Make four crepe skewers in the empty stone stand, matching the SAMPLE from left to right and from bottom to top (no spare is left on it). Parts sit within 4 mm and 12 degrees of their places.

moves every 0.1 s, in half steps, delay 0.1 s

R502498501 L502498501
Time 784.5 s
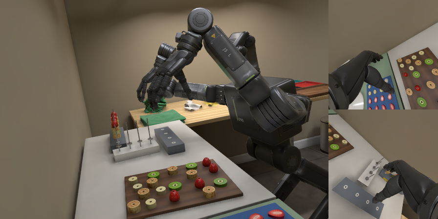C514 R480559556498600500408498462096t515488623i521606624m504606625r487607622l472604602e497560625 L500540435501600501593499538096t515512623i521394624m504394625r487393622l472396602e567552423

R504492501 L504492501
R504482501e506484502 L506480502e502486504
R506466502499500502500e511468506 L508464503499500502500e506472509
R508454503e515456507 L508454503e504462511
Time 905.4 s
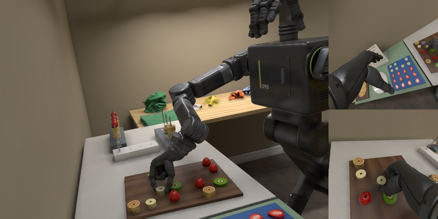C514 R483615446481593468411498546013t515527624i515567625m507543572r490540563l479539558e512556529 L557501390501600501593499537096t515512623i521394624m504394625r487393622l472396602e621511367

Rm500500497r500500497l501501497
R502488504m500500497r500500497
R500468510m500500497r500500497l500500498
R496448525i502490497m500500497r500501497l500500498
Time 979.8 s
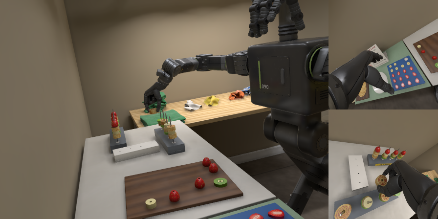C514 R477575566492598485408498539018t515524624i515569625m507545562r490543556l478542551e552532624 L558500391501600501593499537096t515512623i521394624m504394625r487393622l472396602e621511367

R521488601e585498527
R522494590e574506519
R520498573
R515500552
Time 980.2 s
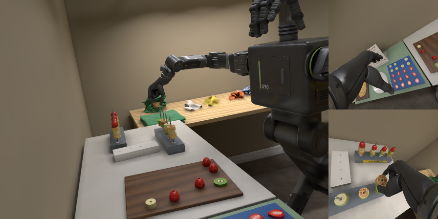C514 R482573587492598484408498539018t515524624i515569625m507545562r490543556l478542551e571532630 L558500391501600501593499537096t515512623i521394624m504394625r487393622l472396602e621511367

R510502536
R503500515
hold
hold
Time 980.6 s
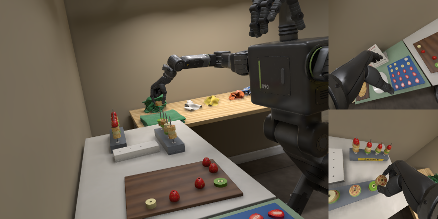C514 R484574594492598484408498539018t515524624i515569625m507545562r490543556l478542551e578531631 L558500391501600501593499537096t515512623i521394624m504394625r487393622l472396602e621511367

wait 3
R498500496
hold
hold
R500498497
hold
hold
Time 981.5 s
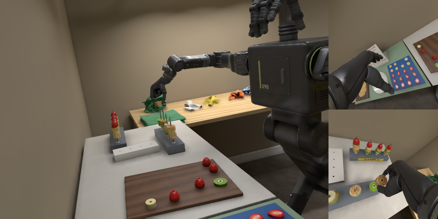C514 R484574594492598485408498539018t515524624i515569625m507545562r490543556l478542551e577531631 L558500391501600501593499537096t515512623i521394624m504394625r487393622l472396602e621511367

R498502499
R500506497
R500508497
R500508497
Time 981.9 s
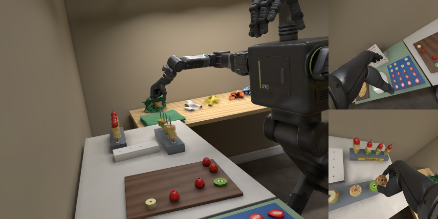C514 R484575594492598485408498539018t515524624i515569625m507545562r490543556l478542551e577531631 L558500391501600501593499537096t515512623i521394624m504394625r487393622l472396602e621511367

R498510499
R498508499
R501504498
R501500498
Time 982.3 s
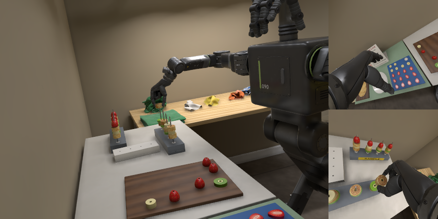C514 R484577594492598485408498539018t515524624i515569625m507545562r490543556l478542551e577531631 L558500391501600501593499537096t515512623i521394624m504394625r487393622l472396602e621511367

hold
hold
R498518499
R497538500
R498558499
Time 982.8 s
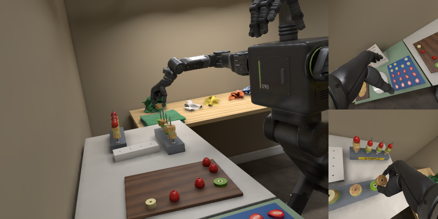C514 R484578594492598485408498539018t515524624i515569625m507545562r490543556l478542551e578531631 L558500391501600501593499537096t515512623i521394624m504394625r487393622l472396602e621511367

R500566500
R500554500
R500534500t500508498i502492498
R500516497t500503500i501497500
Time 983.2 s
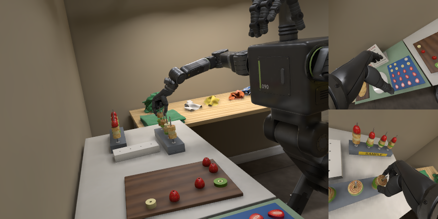C514 R484591594492598485408499539018t515524624i515569625m507545562r490543556l478542551e577530631 L558500391501600501593499537096t515512623i521394624m504394625r487393622l472396602e621511367

R500506497t500499500i500501500
Rt500499500i499501500
Rt500498500i499502500
Rt500498500i500502500
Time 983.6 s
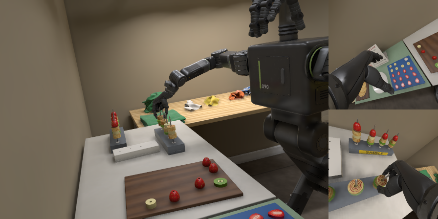C514 R484593594492598485408498539021t514522624i515571625m507545562r490543556l478542551e576530631 L558500391501600501593499537096t515512623i521394624m504394625r487393622l472396602e621511367

R498498499t500495500i500506500m500499502r500499501l500499501
Rm500499506r500499502
Rr500498506l501498505
R498494499m500500506r500499504l501499504
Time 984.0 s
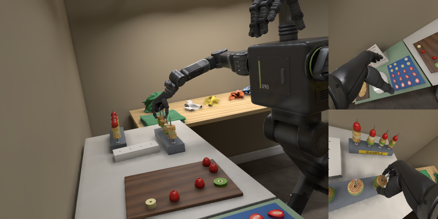C514 R484593594492598485408498539027t514518624i515576625m507544565r490542557l478541552e576530631 L558500391501600501593499537096t515512623i521394624m504394625r487393622l472396602e621511367

R500476500t501499500m500500506l501498504e509506502
R500452497r500500502l501499503e509508502
R498424483500494500500m500500503
R496408466500490500500r500500502l500500502
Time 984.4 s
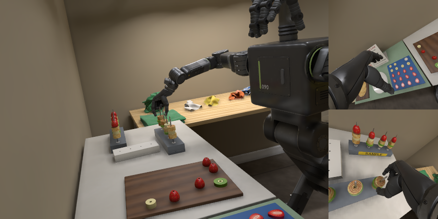C514 R484589594492598485408498539029t515517624i515577625m507544573r490541562l479538557e577531631 L558500391501600501593499537096t515512623i521394624m504394625r487393622l472396602e621511367

R494420442498482499500r500500502
R492434418496474499500r500500502
R496456404494470498500r500500502l500501501
R500470394494468498500
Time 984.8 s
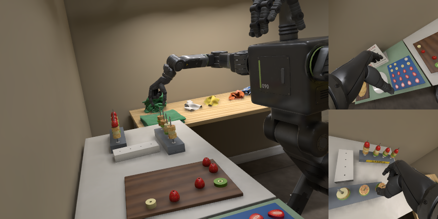C514 R483573585493598483404499530029t515517624i515577625m507544574r490541564l479538559e572531631 L558500391501600501593499537096t515512623i521394624m504394625r487393622l472396602e621511367

R504484392494468498500r500499501
R510496392494466498500
R515506391494466498500
R520514392494466498500
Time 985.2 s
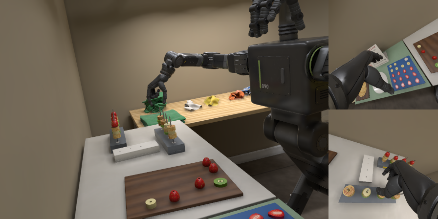C514 R484567563499598478400501506029t515516624i515577625m507544574r490540566l479539560e561531628 L558500391501600501593499537096t515512623i521394624m504394625r487393622l472396602e621511367

R526520394493468500500
R529526396493468500500
R535530401494468498500
R536534407494468498500
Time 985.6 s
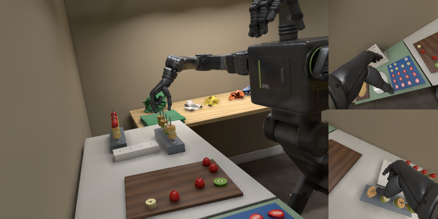C514 R490572537507596474402501478029t515516624i515577625m507544574r490540566l479539560e549532623 L558500391501600501593499537096t515512623i521394624m504394625r487393622l472396602e621511367

R542538409494468498500
R547542412493470500500e453508466
R550546415493470500500
R551548420496470499500
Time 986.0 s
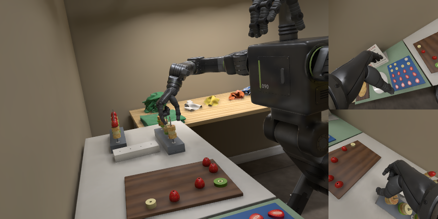C514 R499580518515595473410501456029t515516624i515577625m507544574r490540566l479539560e538534616 L558500391501600501593499537096t515512623i521394624m504394625r487393622l472396602e621511367

R556552424496470499500
R558554428494470498500
R559556429494472498500
R557554435494474501500
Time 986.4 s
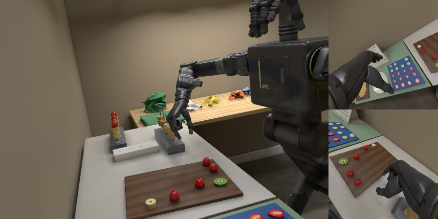C514 R511592501522594474423500436029t515516624i515577625m507544574r490540566l479539560e528539607 L558500391501600501593499537096t515512623i521394624m504394625r487393622l472396602e621511367

R555550444496476499500e467530454
R546542457496480499500
R532530469497486500500
R522518481497492500500
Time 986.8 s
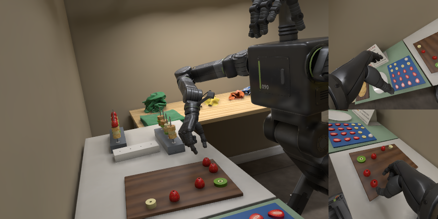C514 R522602490527593475434499425029t515516624i515577625m507544574r490540566l479539560e521546597 L558501390501600501593499537096t515512623i521394624m504394625r487393622l472396602e621511367

R510508493498496499500
R504502498
hold
hold
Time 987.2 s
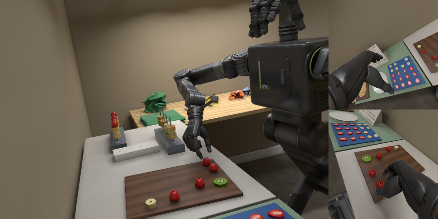C514 R526605487528593476439498421029t515516624i515577625m507544574r490540566l479539560e520549594 L558500390501600501593499537096t515512623i521394624m504394625r487393622l472396602e621511368

hold
hold
R500498503
R501498506
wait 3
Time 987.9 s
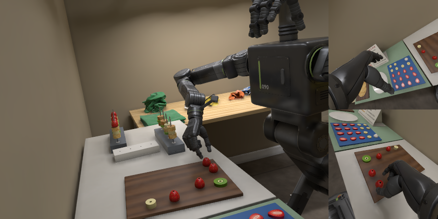C514 R526605487528593476439498421029t515516624i515577625m507544574r490540566l479539560e520549595 L558500390501600501593499537096t515512623i521394624m504394625r487393622l472396602e621511367

R502514501
R502528501
R502536501
R502536501
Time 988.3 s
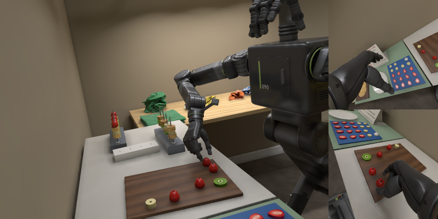C514 R526609487528593476439498421029t515516624i515577625m507544574r490540566l479539560e521550595 L558500390501600501593499537096t515512623i521394624m504394625r487393622l472396602e621511367

R500528503
R499518502t500503500i501497500
R499510502t500508500i501491500
Rt500512500i500488500
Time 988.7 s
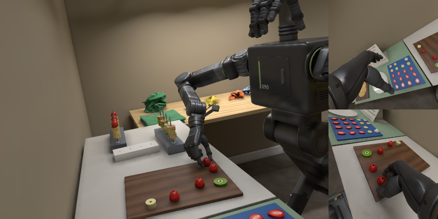C514 R526615487528593476439498421027t515518624i515576626m507544574r490540566l479539560e521553594 L558500390501600501593499537096t515512623i521394624m504394625r487393622l472396602e621511367

Rt500511500i500490500
Rt500503499i500496499
Rt500506498i501492497m500500497r500501498l500500498
Rt501509497i502489496r500500497l501500497
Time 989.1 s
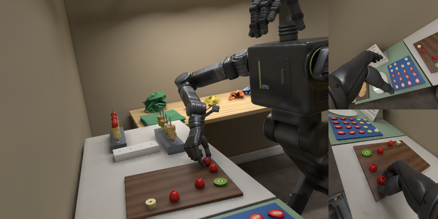C514 R526615487528593476439498421017t515524624i515568626m507544574r490540566l479539559e521554594 L558500390501600501593499537096t515512623i521394624m504394625r487393622l472396602e621511367

Rt501510498i502491498m500500497r500500497
Rt500512497i501491498m500500497r500500497l501501497
R499496502m500500497r500500497
R498476506i501490498m500500497r500500497l500500498
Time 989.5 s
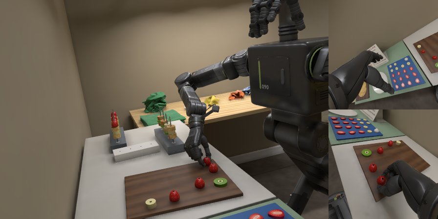C514 R526615487528593476439498421016t515525624i515567625m507544569r490540562l479540556e521554594 L558500390501600501593499537096t515512623i521394624m504394625r487393622l472396602e621511367

R493450512500502500500t501510498m500500497r500500497l500500498
R482430534500506500500
R470418555500510500500m500500497r500501497l500501498
R463418568500512500500
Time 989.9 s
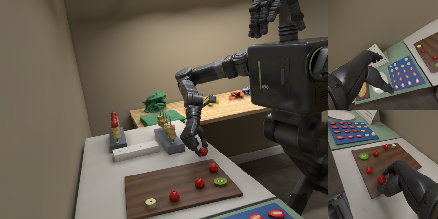C514 R524606490528593475437498423016t515525624i516567625m507544566r490540559l479540553e523548598 L558501390501600501593499537096t515512623i521394624m504394625r487393622l472396602e621511367

R461422574500514500500
R459428577500514500500m500501498r499501499l500501499
R459434580500514500500
R455440582500514500500
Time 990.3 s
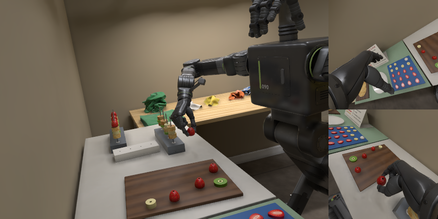C514 R514588508524593472428497430016t515525624i516567625m507545563r490541557l478541552e534538612 L558500391501600501593499537096t515512623i521394624m504394625r487393622l472396602e621511367

R454444583500514500500t501511498r500502499
R452452586501516498500
R450460588501516498500
R455474579500514500500
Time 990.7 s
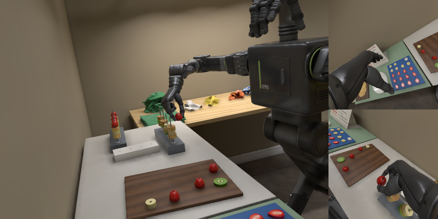C514 R504576526521593469421498439016t515525624i516567625m507545563r490543556l478542551e549533622 L558500391501600501593499537096t515512623i521394624m504394625r487393622l472396602e621511367

R461484568500514500500
R470494550500510500500
R480500533500506500500
R489502514
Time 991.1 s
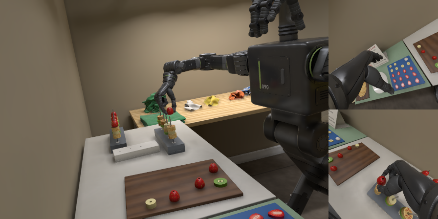C514 R496574539518593467416497446016t515525624i516567625m507545563r490543556l478542551e557532626 L558500391501600501593499537096t515512623i521394624m504394625r487393622l472396602e621511367

hold
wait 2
R500498500
hold
R500502500
